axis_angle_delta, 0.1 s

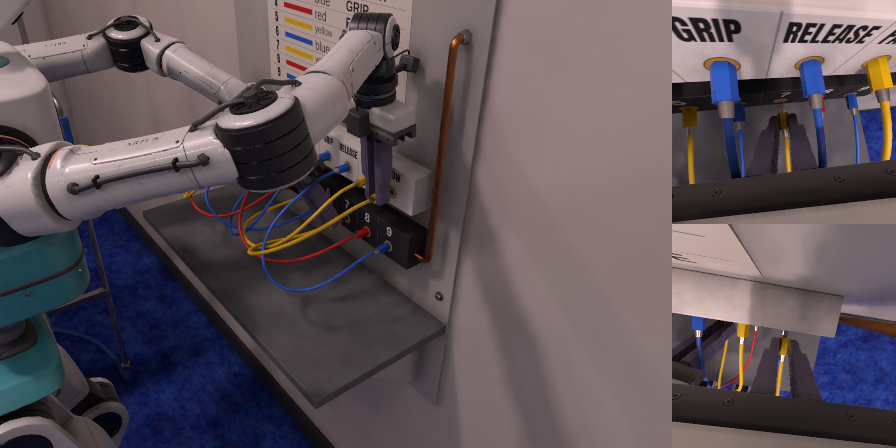R 557 -298 243, 10 0 -99, 1 -100 0, 14. L 552 -176 135, 43 -25 -87, -1 -96 28, 14. Camera 7 -901 687, 52 67 -53, 80 -61 1

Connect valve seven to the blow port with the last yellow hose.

right position: 0.2 -0.1 0.1; rotation: -0.25 -0.62 -0.74 0.1; gripper: 0.0
left position: 0.4 0.1 0.1; rotation: 0.17 -0.96 0.24 0.1; gripper: 0.0
